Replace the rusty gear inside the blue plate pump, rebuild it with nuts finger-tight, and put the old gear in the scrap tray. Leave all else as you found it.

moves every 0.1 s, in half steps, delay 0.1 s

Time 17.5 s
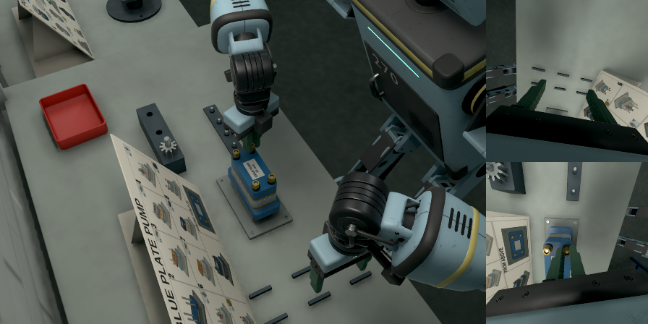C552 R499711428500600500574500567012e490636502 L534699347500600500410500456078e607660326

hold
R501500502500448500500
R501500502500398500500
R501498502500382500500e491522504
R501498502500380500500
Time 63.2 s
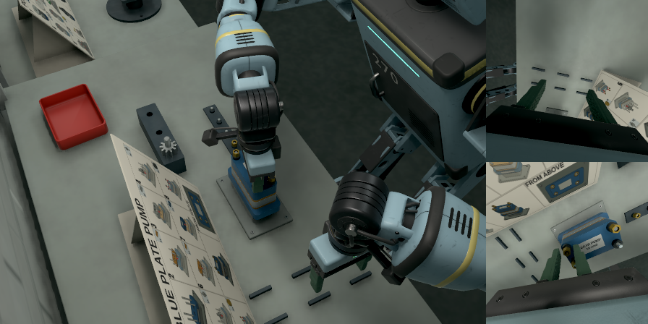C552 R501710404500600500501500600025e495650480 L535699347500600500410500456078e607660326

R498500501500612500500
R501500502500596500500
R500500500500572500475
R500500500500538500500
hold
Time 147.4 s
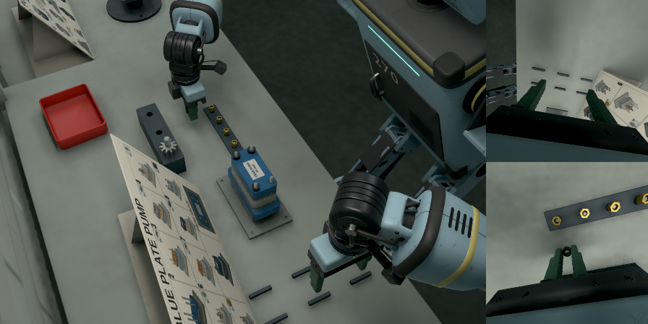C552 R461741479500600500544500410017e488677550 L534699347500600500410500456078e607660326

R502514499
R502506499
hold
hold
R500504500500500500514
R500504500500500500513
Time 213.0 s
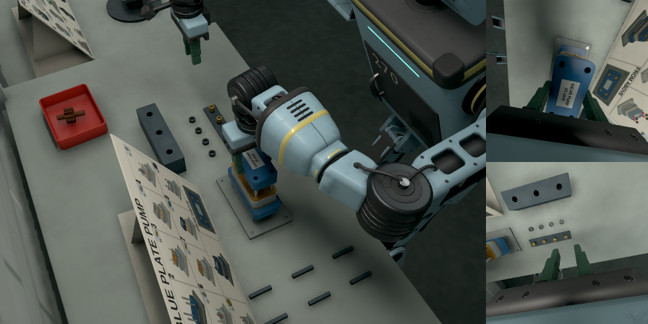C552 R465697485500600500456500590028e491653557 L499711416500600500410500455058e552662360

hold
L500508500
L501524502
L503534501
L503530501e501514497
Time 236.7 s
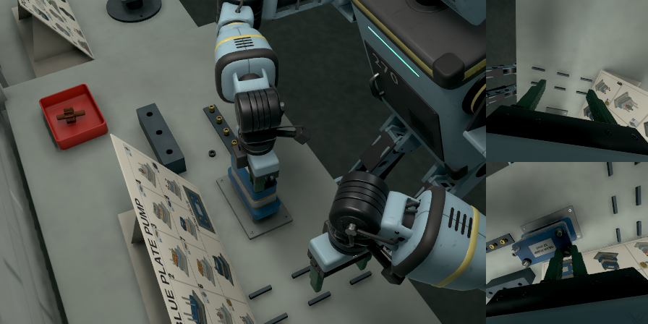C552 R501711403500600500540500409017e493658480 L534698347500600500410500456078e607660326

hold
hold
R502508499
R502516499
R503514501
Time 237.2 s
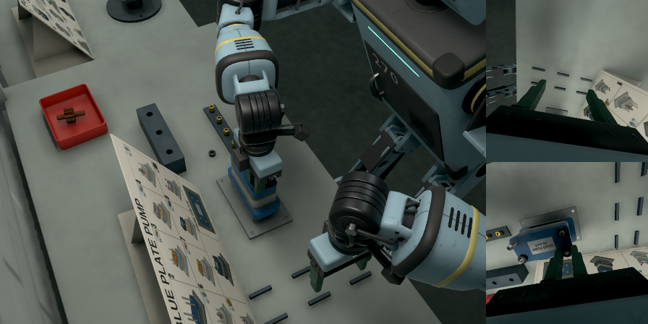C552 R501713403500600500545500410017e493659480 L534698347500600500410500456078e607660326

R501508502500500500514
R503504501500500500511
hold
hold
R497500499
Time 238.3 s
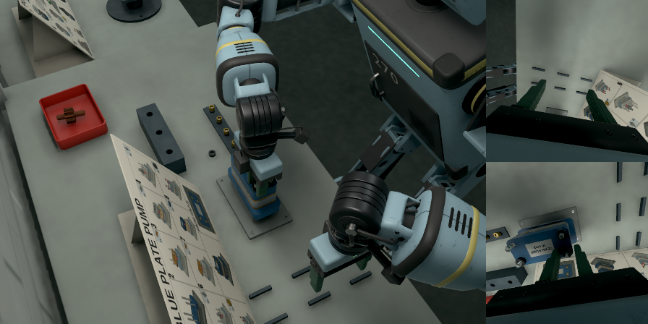C552 R501713403500600500545500410028e493659480 L534698347500600500410500456078e607660326

R492450512
R481448532500500500505
R463462567
R444482599500500500497
R432504613e460500617
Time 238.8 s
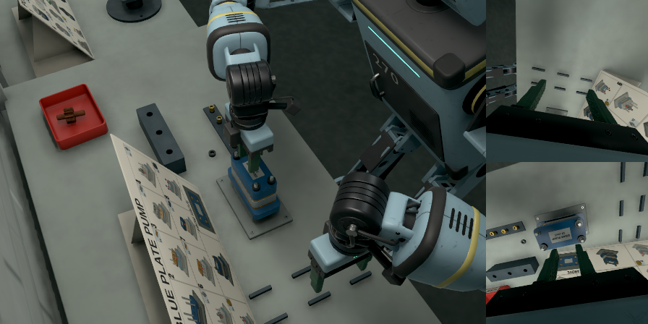C552 R494702417499600499545500410033e488654494 L534698347500600500410500456078e607660326

R430520616
R435536610
R444552599
R454578582502500499500
R465602562
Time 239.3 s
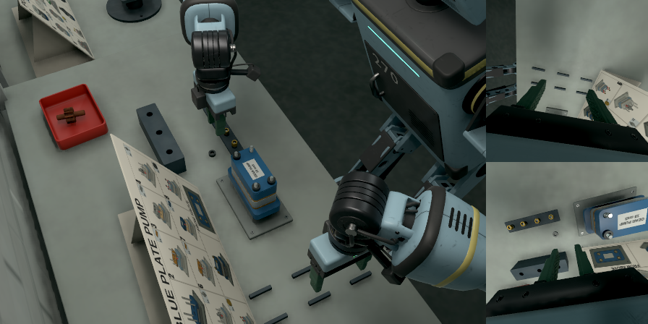C552 R477714445500600499545499410030e482661523 L534698347500600500410500456078e607660326

R482614536e500550530
R495608513e500546506
R501584502e501538497
R503556501
R500530500
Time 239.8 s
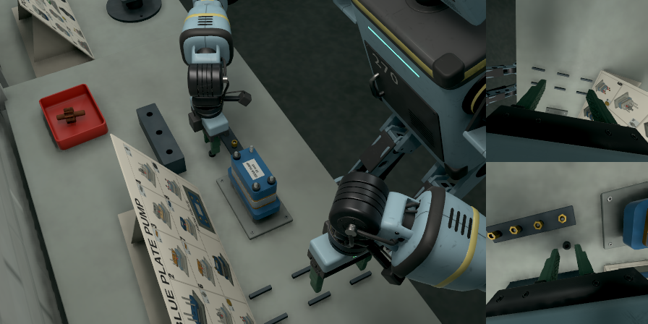C552 R475739450500600500545500411030e482672526 L534698347500600500410500456078e607660326

R500518500
hold
hold
hold
hold
R498504501
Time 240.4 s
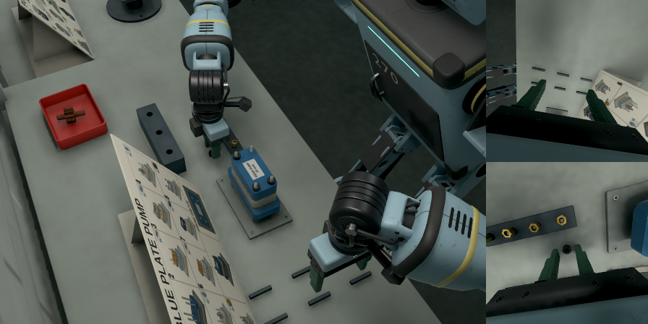C552 R475741450500600500545500410030e482674526 L534698347500600500410500456078e607660326

R496508502
R498512501
R500512500
R500508500
R500506500
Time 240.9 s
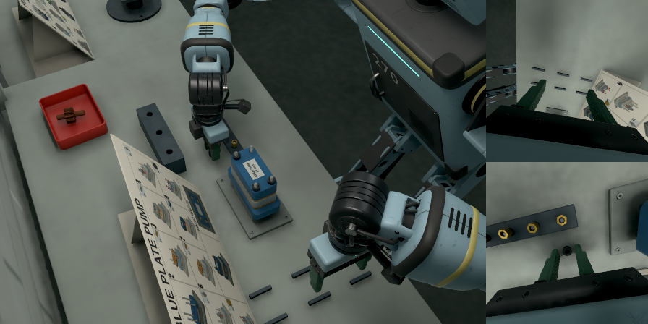C552 R475744450500600500545500410030e483675526 L534698347500600500410500456078e607660326

hold
hold
R500500500500500500470
hold
hold
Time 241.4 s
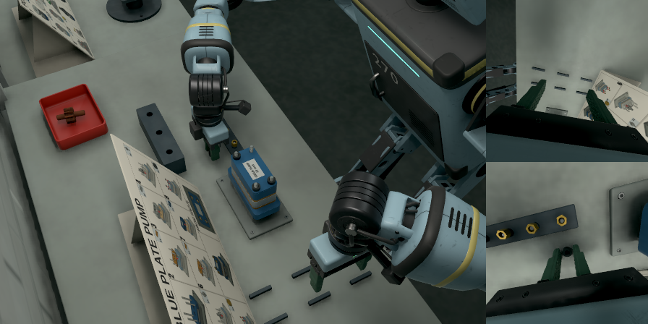C552 R475744450500600500545500410017e483675526 L534698347500600500410500456078e607660326

hold
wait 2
R500480500
R502458499500502500500
R508426494500506500500
R516400487500512500500
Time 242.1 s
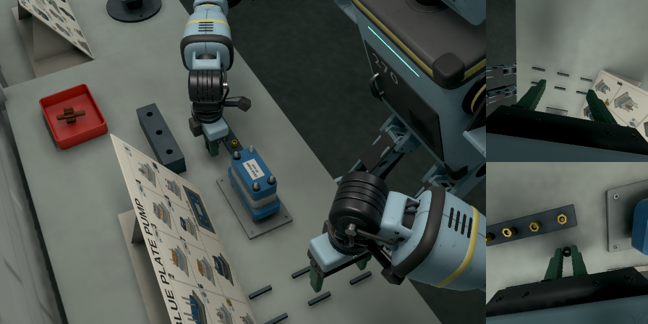C552 R475738450500600500543500410017e482671526 L534698347500600500410500456078e607660326

R531386470500516500500
R548386454502518499500e501438456
R564400441502520499500e505438439
R576416433500520500500
R576442433500520500500
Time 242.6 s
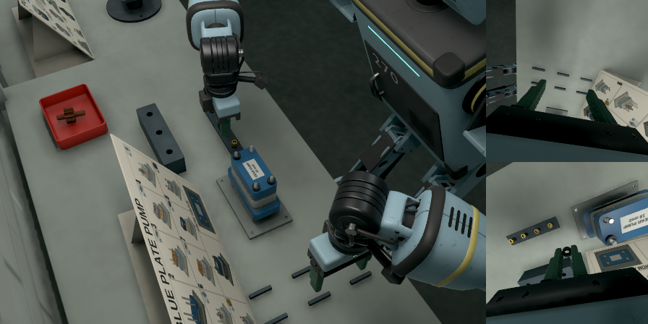C552 R488709438500600500528500404017e483656513 L534698347500600500410500456078e607660326

R563470443499518498500
R539502464499518498500
R519524483500518500500
R505528496500514500500
R500518500500510500500
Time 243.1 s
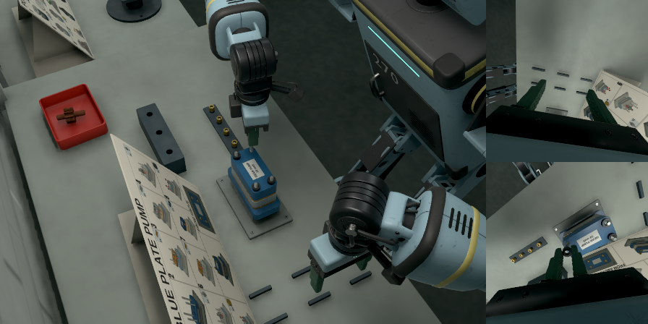C552 R500707428500600500511500401017e485655503 L534698347500600500410500456078e607660326

R498508501
hold
hold
R498504501
R497508499500496500500
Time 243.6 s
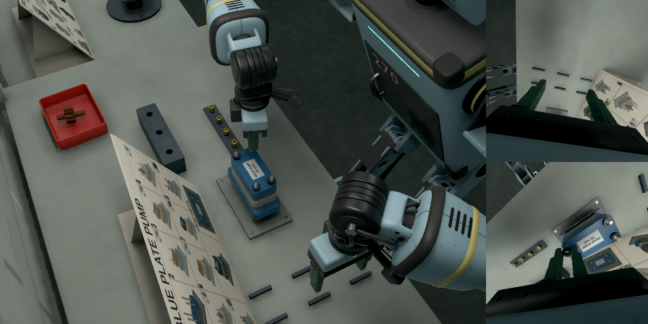C552 R499708428500600500508500400017e485656504 L534698347500600500410500456078e607660326

R497512499500478500500
R498512501500460500500
R498510501500452500500
R500506500500454500500
R500504500500472500500
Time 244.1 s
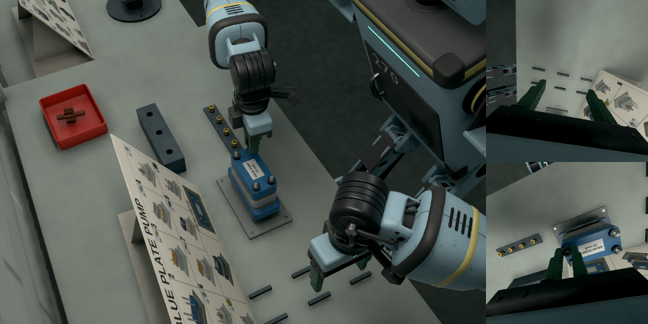C552 R499711428500600500540500409017e484658504 L534698347500600500410500456078e607660326

R500502500500490500500
hold
hold
R498508501
R498514501
R498514501
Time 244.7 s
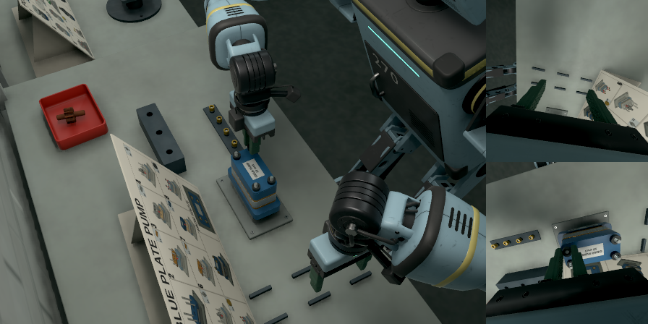C552 R499712428500600500544500410017e484659504 L534698347500600500410500456078e607660326

R500508500500500500515
R500504500500500500511
hold
hold
hold
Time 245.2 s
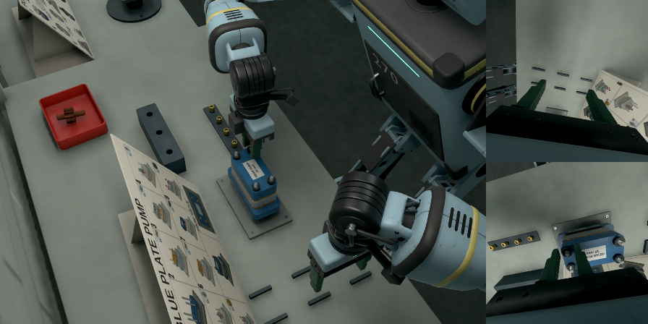C552 R499714428500600500544500410028e484660504 L534698347500600500410500456078e607660326

hold
R500486500
R498472501
R498458505500508500500
R495454513500520500494e501470513
R486466534500544500500e495474541
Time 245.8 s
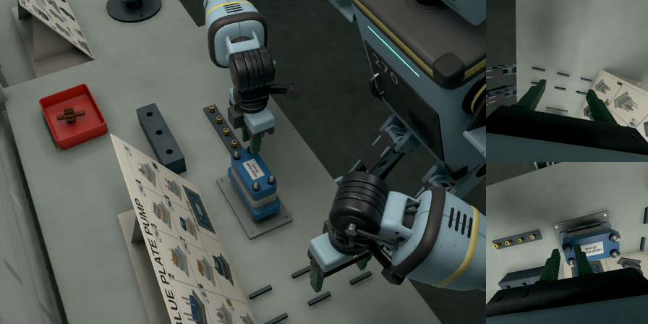C552 R498707429500600500540500409028e484655505 L534698347500600500410500456078e607660326

R477488559500570500500e491488562
R472516573500586500500e491502576
R470534573500594500500
R472552568500598500500
R477566559500598500500
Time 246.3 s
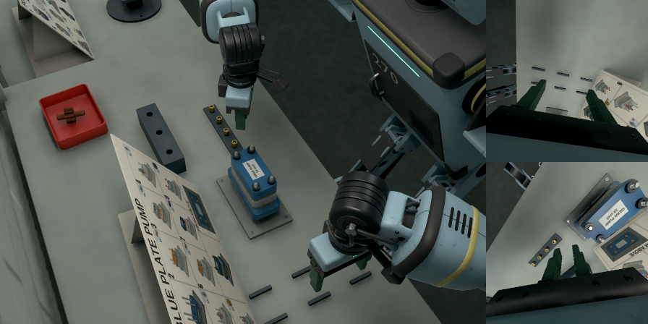C552 R492709446500600500469500405022e483657524 L534698347500600500410500456078e607660326

R483578546500596500500
R488584533500596500500e501534532
R493582520500598500500e501534517
R498574510500598500500e500534504
R501556502500594500500
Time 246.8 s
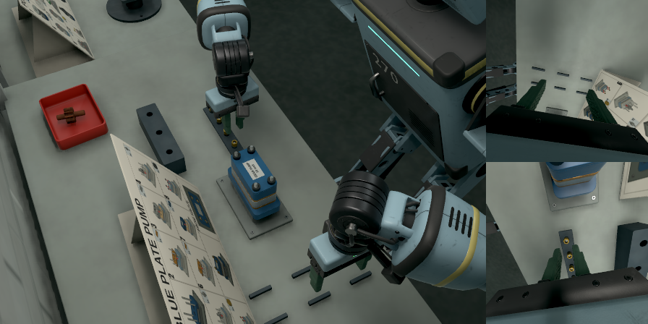C552 R488730456500600500406500467022e483666532 L534698347500600500410500456078e607660326

R502534499500588500500
R500520500500568500500
R500514500500544500500
R500506500498520501500
R500502500500506500500
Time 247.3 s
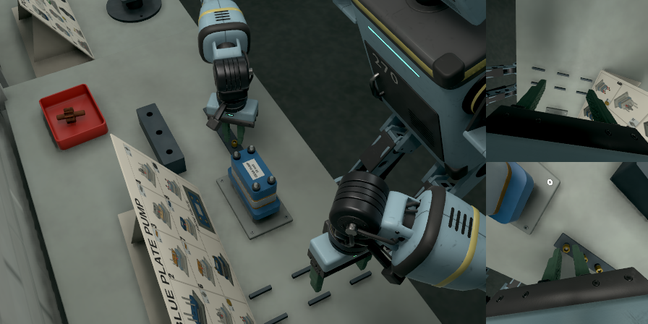C552 R488738456500600500404500529022e483670532 L534698347500600500410500456078e607660326

hold
hold
R502502499
R502506499
R501512502
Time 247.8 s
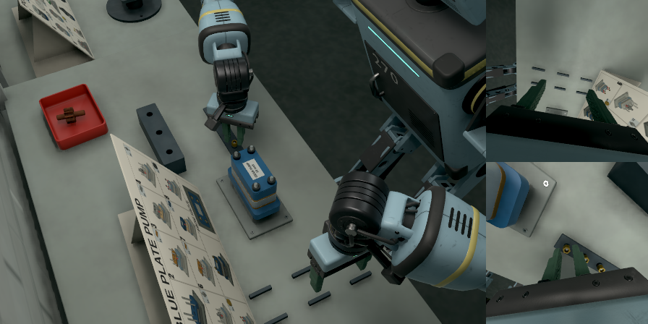C552 R489739456500600500405500530022e483671531 L534698347500600500410500456078e607660326

R500512500
R500508500
R500504500
hold
R500502500
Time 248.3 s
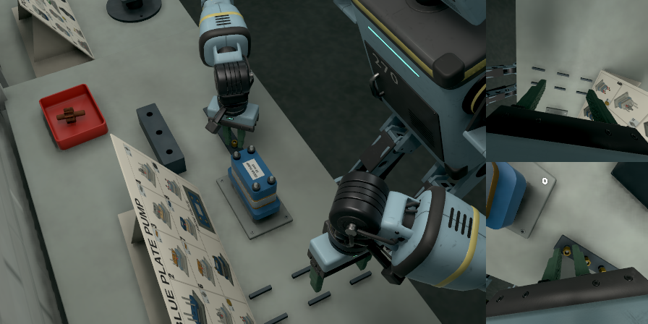C552 R489741456500600500405500530022e483672531 L534698347500600500410500456078e607660326

R500502500500500500478
R500500500
hold
hold
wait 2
R500488500
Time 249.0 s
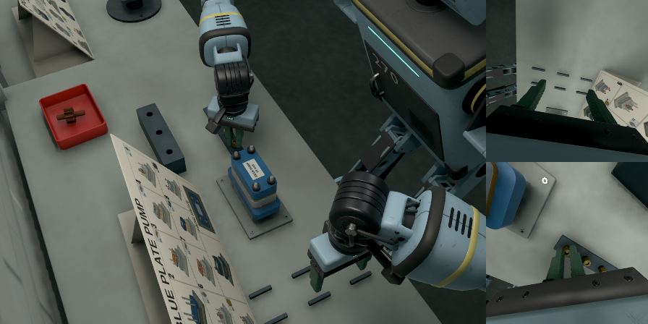C552 R489741456500600500405500530012e483672531 L534698347500600500410500456078e607660326

R500474500500498500500
R502460499500486500500
R503450497500468500500e499468498
R502446490500440500500e499464492
R504446488500414500500
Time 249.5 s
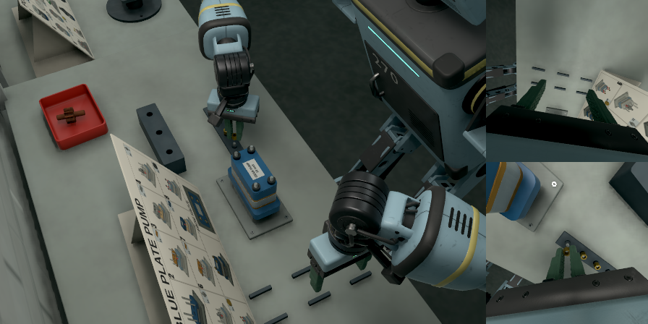C552 R489731455500600500401500512012e482665531 L534698347500600500410500456078e607660326

R505448485500402500500
R507446480500398500500
R508448473500396500500
R510452468500396500500e501476465
R511456463502396499500e501478461
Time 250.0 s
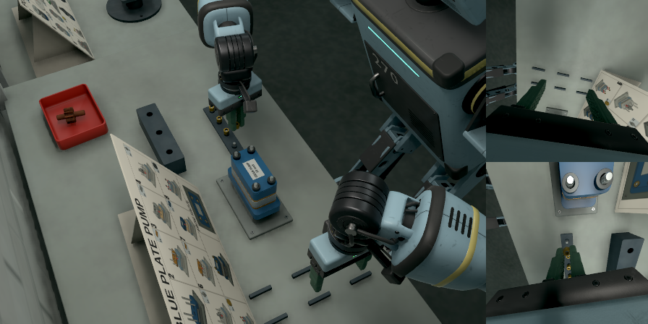C552 R491717449500600500432499427012e482659525 L534698347500600500410500456078e607660326

R514458462500398500500e502482458
R516458461500396500500e503484460
R517460458500396500500e504486457
R518466455500398500500e506486452
R518474455500398500500
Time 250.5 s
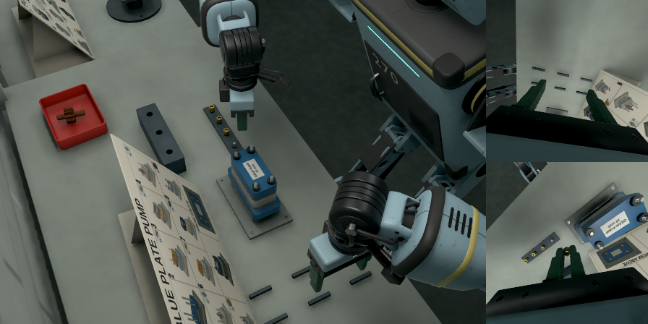C552 R495706438500600500522500403012e483655513 L534698347500600500410500456078e607660326

R518486455500396500500
R517504458500396500500
R512520471500400500500
R505528487500404500500
R501524497500426500500e499512498
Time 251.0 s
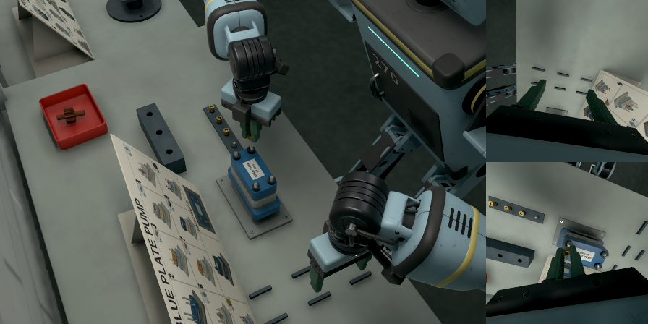C552 R499706428500600500593500463012e484659504 L534698347500600500410500456078e607660326

R500514500498452501500
R502506499498476501500
R502502499500492500500
hold
hold
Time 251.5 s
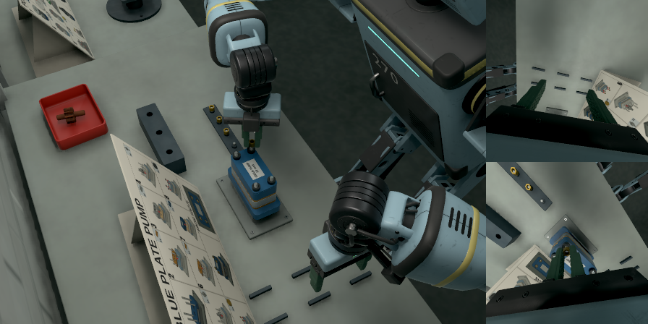C552 R499708428500600500600500494012e484659504 L534698347500600500410500456078e607660326

R498504501
R498506501500504500500
R498508501500520500500
R499508498500540500500
R499508498500550500500
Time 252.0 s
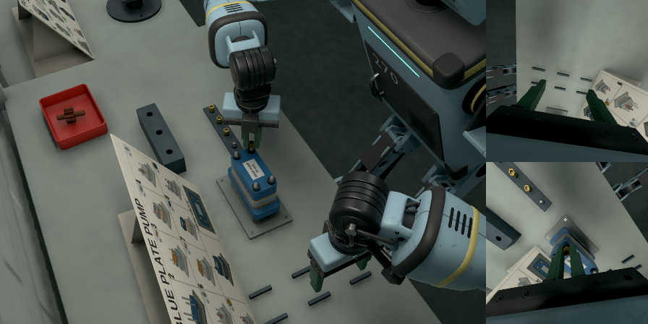C552 R499710428500600500599500483012e484660504 L534698347500600500410500456078e607660326

R500506500500546500500
R500504500500528500500
R500504500500510500500
hold
hold
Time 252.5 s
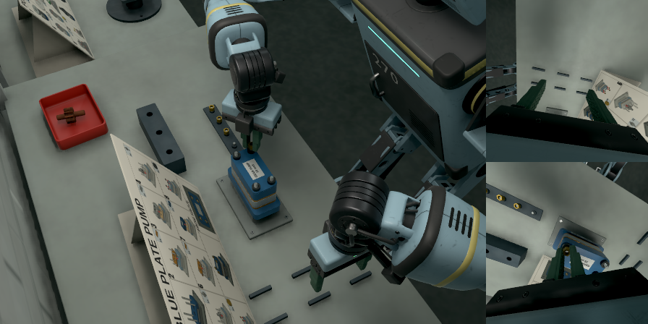C552 R499710428500600500590500457012e484660504 L534698347500600500410500456078e607660326

R500504500500546500500
R500502500500594500500
R500502500500612500500e501490502
R500502500500612500500
R500502500500612500500
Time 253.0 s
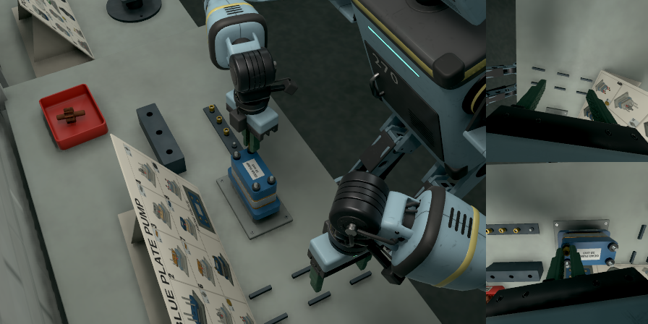C552 R499710428500600500543500410012e484658504 L534698347500600500410500456078e607660326

R500502500500612500500
R500502500500612500500e501490502
R500502500500612500500
R499502498500614500500
R499502498500614500500
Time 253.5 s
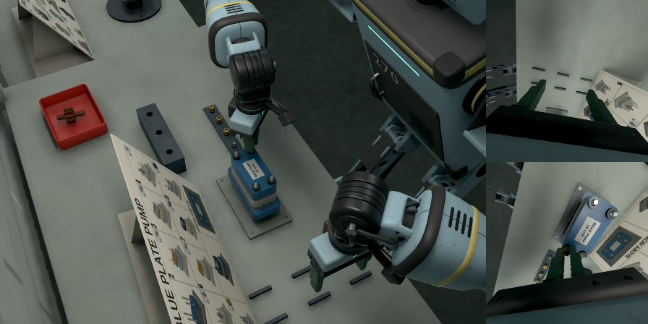C552 R499710428500600500442500418012e485657504 L534698347500600500410500456078e607660326

R499502498498614501500
R499502498498614501500e501488502
R499500498500612500500
R499500498500614500500
R499500498500614500500
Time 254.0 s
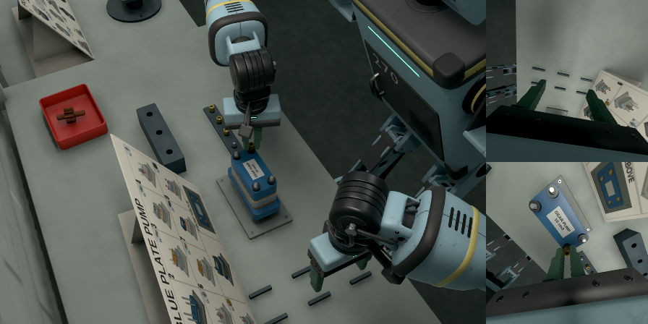C552 R499710428500600500401500512012e485654504 L534698347500600500410500456078e607660326

R497500499500614500500
R497500499500612500500e503484501
R497500499501614502500
R497500499501614502500
R497500499500612500500
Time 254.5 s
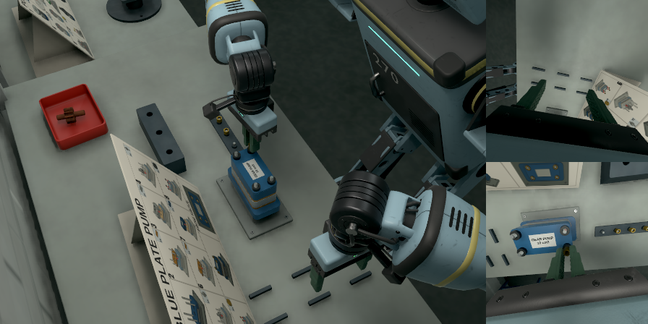C552 R499711428500600500464500593012e485651504 L534698347500600500410500456078e607660326

R497500499500612500500
R497500499501612502500e504484498
R497500499501600502500
R497500499500580500515
R497500499500548500513
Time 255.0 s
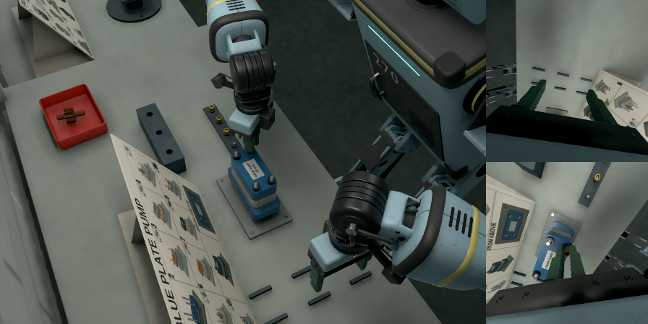C552 R499711428500600500558500581013e486648504 L534698347500600500410500456078e607660326

hold
hold
hold
hold
R498500501500450500500
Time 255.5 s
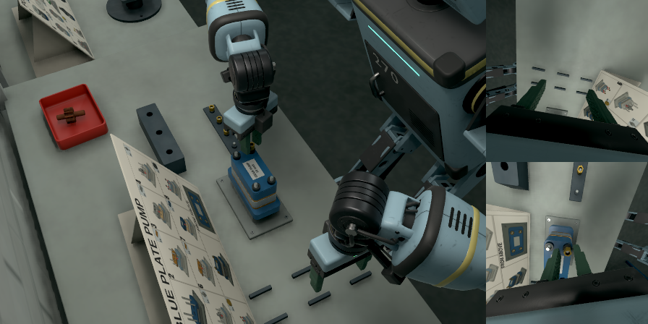C552 R499711428500600500569500573025e486648504 L534698347500600500410500456078e607660326

R498500501500400500500e498506501
R500500500500382500500
R500500500500382500500
R500500500500382500500
R501500502500382500500
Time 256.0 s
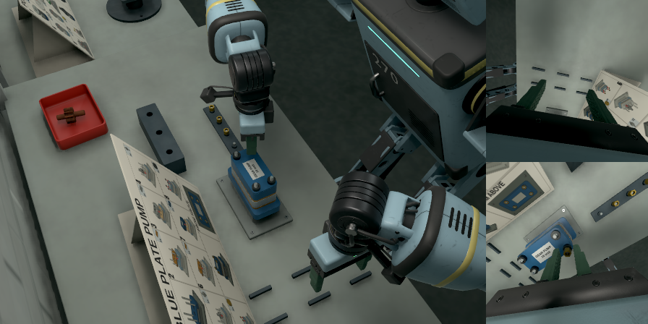C552 R499711428500600500472500596025e485651504 L534698347500600500410500456078e607660326

R500500500498384501500
R499502498500386500500e499504503
R500500500500386500500
R502498499500384500500
R500500500500384500500
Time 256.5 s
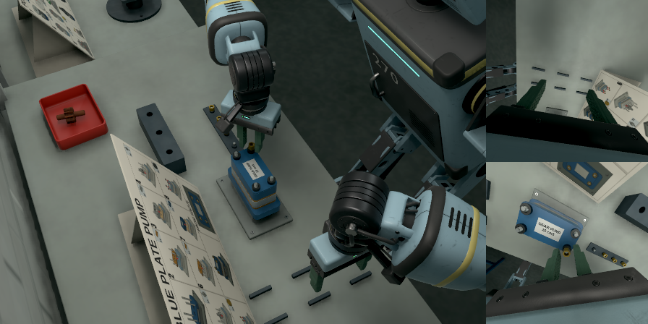C552 R499710428500600500402500519025e485654504 L534698347500600500410500456078e607660326

R500500500500386500500
R500502500500386500500
R501502502500388500500
R501500502500388500500e499504503
R500500500500388500500
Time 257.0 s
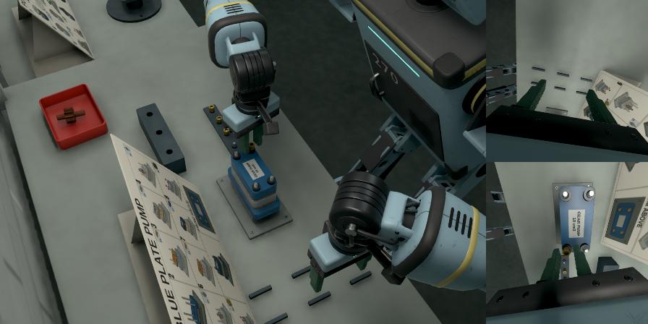C552 R499711428500600500437500423025e484657504 L534698347500600500410500456078e607660326

R500498500500388500500
R500500500500388500500
R500500500500388500500
R502500499500386500500e500500500
R500500500500386500500
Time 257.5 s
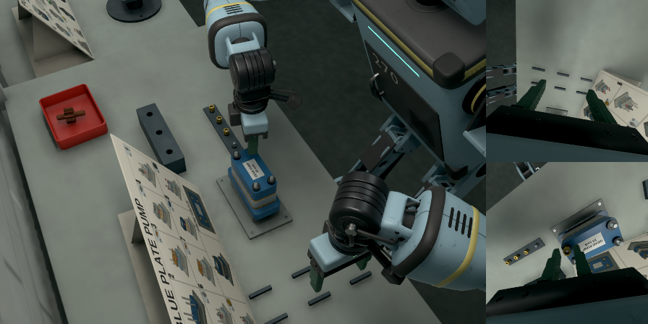C552 R499710428500600499538499407025e484659504 L534698347500600500410500456078e607660326

R500500500500388500500
R500500500500392500500
R500500500500406500500
R500500500501428502475
R500500500501464502500
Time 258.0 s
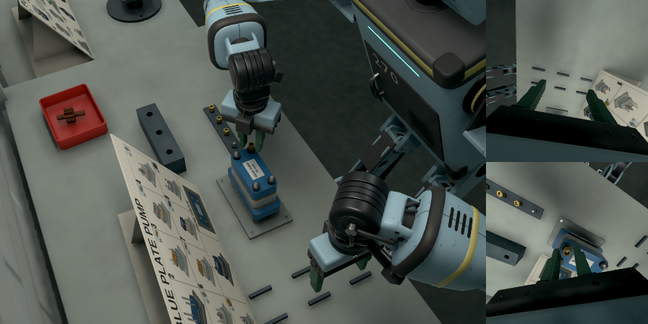C552 R499710428500600500596500473017e484660504 L534698347500600500410500456078e607660326

R500500500500490500500
R500500500
hold
hold
R500500500500548500500
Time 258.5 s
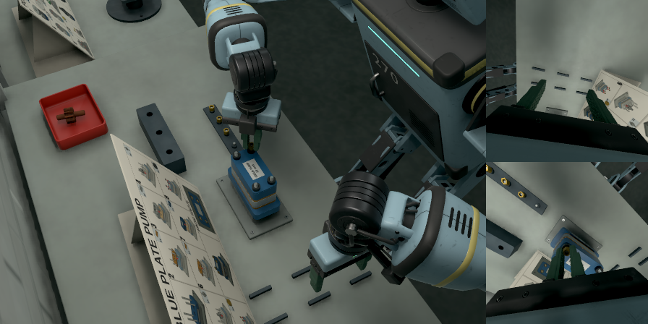C552 R499710428500600500597500477012e484661504 L534698347500600500410500456078e607660326

R500500500500594500500
R500500500500610500500e501490497
R500500500500614500500
R500500500500612500500
R500500500500612500500
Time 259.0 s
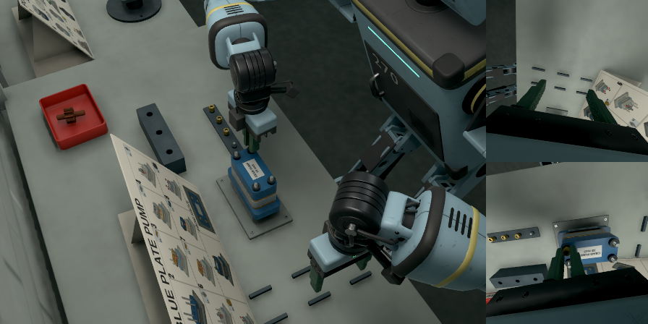C552 R499711428500600500534500406012e484659504 L534698347500600500410500456078e607660326

R498500501500614500500e501488502
R498500501500616500500
R497502499500616500500
R499502498500614500500
R499502498500614500500
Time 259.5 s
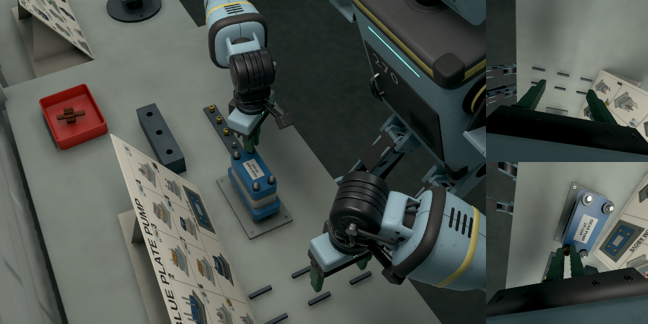C552 R499711428500600500432500427012e484657504 L534698347500600500410500456078e607660326

R498502501500612500500e502488499
R498502501498614501500
R498502501500612500500
R498502501500612500500
R497502499501616502500
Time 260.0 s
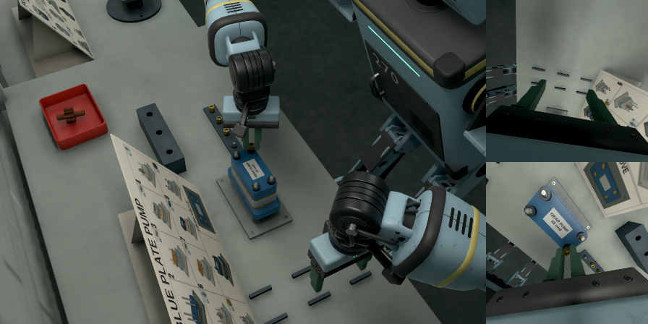C552 R499711428500600500403501524012e485655504 L534698347500600500410500456078e607660326

R497502499501618502500e503486497
R497502499500618500500
R497500499500618500500
R497500499501618502500e503484501
R497500499501620502500
